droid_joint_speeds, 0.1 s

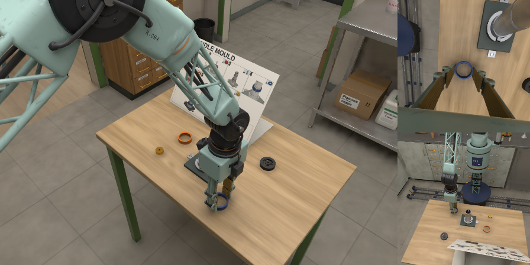R joints 8 53 97 0 31 -97, 840 -115 27, 0 0 -100, 100 -1 0, 58. Torso joints 221. Camera 354 -473 897, 53 49 -69, 68 -73 0

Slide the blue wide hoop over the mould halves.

[-0.01, -0.09, -0.03, 0.00, 0.13, 0.00, 0.70, 0.000]
